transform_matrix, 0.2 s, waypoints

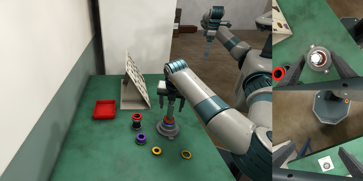R 338 -155 273, 0 0 -100, 0 100 0, 128. L 431 354 147, 5 -39 -92, -99 -14 0, 77. Base. Camera 321 998 616, 36 -78 -51, -90 -43 1
right matrix: -1.000 0.000 -0.002 0.338 0.000 1.000 -0.002 -0.155 0.002 -0.002 -1.000 0.273; gripper: 0.128
left matrix: 0.127 -0.990 0.054 0.431 -0.911 -0.138 -0.388 0.354 0.392 0.000 -0.920 0.147; gripper: 0.077
base: 0.000 0.000 0.000

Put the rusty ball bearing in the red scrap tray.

right matrix: -1.000 0.000 -0.001 0.338 0.000 1.000 -0.002 -0.155 0.001 -0.002 -1.000 0.273
left matrix: 0.127 -0.990 0.058 0.431 -0.911 -0.139 -0.389 0.355 0.393 -0.003 -0.919 0.103
